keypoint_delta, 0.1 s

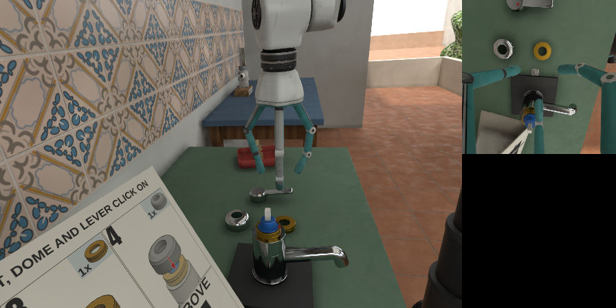R 75 268 521, 0 100 4, 78 3 -62, 70, tips 0 -41 199, 36 21 199, -36 21 199. Base. Camera 426, -3 39 92, 100 8 0

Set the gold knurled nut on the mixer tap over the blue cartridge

R505535521480503457525498533t500501500i500500500m500500500 B500500500
